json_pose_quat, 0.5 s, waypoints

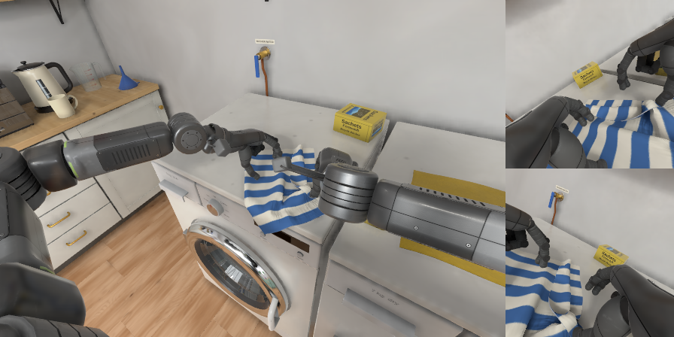R 555 208 37, 27 34 -90, 92 17 34, 59, tips 15 10 124, 24 84 126, 7 84 125, -10 40 66, -21 39 60. L 540 342 37, 24 -28 -93, -92 24 -31, 60, tips 15 -9 124, 24 -85 125, 6 -85 125, -10 -40 66, -21 -39 60. Head 36 32. Camera 148 56 425, 59 50 -63, 58 -81 -10
{"right": {"position": [0.555, 0.208, 0.037], "rotation": [0.001, -0.605, -0.764, -0.225], "gripper": 0.059, "thumb": [0.015, 0.010, 0.124], "index": [0.024, 0.084, 0.126], "middle": [0.007, 0.084, 0.125], "ring": [-0.010, 0.040, 0.066], "little": [-0.021, 0.039, 0.060]}, "left": {"position": [0.540, 0.342, 0.037], "rotation": [0.012, -0.586, 0.788, -0.189], "gripper": 0.060, "thumb": [0.015, -0.009, 0.124], "index": [0.024, -0.085, 0.125], "middle": [0.006, -0.085, 0.125], "ring": [-0.010, -0.040, 0.066], "little": [-0.021, -0.039, 0.060]}, "head": [0.634, 0.552]}

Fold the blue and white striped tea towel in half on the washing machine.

{"right": {"position": [0.535, 0.207, 0.024], "rotation": [-0.001, -0.614, -0.756, -0.224], "gripper": 0.061, "thumb": [0.015, 0.008, 0.124], "middle": [0.006, 0.084, 0.125], "little": [-0.021, 0.038, 0.059]}, "left": {"position": [0.554, 0.345, 0.024], "rotation": [0.013, -0.586, 0.788, -0.188], "gripper": 0.061, "index": [0.024, -0.084, 0.125], "middle": [0.006, -0.084, 0.125]}, "head": [0.632, 0.552]}
